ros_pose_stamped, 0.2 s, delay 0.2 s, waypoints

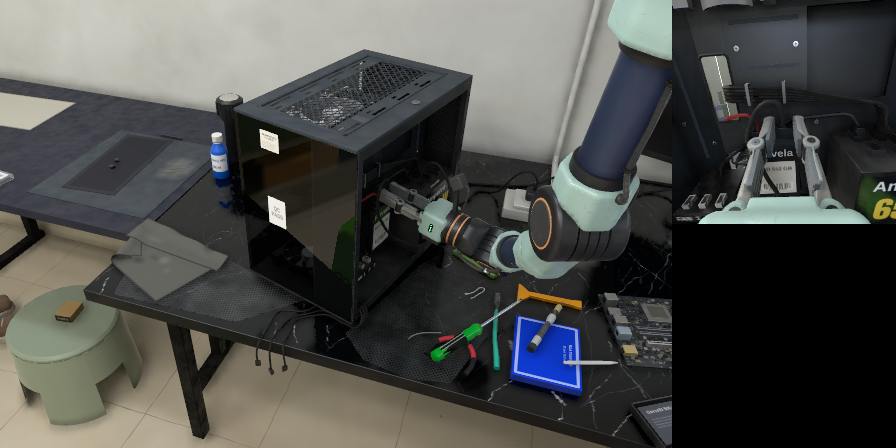R 137 427 204, -16 98 15, 98 17 -3, 23. Base. Camera -587 -169 789, 57 59 -58, 73 -69 1
pose: {position: {x: 0.1367, y: 0.4266, z: 0.2038}, orientation: {x: -0.429, y: -0.492, z: -0.480, w: 0.586}}
gripper: {position: 0.0230}
base: {forward: 0.0000, left: 0.0000, turn_left: 0.000}

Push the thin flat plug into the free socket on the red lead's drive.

pose: {position: {x: 0.1368, y: 0.4267, z: 0.2084}, orientation: {x: -0.434, y: -0.497, z: -0.475, w: 0.581}}
gripper: {position: 0.0003}
base: {forward: -0.0003, left: 0.0003, turn_left: 0.000}
